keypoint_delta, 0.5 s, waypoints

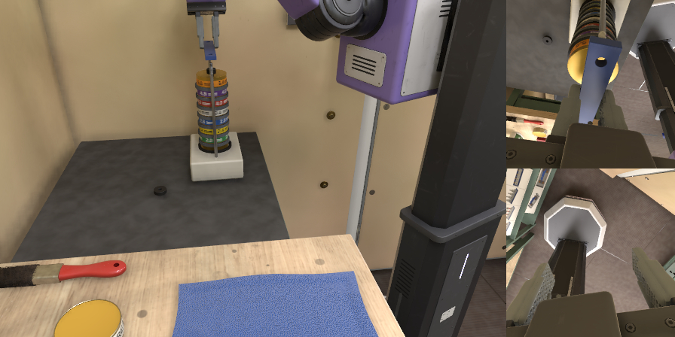R 312 213 1107, 0 100 0, 66 0 75, 94. L -112 218 1028, 5 94 -34, 99 0 14, 25. Base. Camera 1339, 0 49 87, 100 1 0

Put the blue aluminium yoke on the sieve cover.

R500500500 L501509500488501498511501501 B500500500
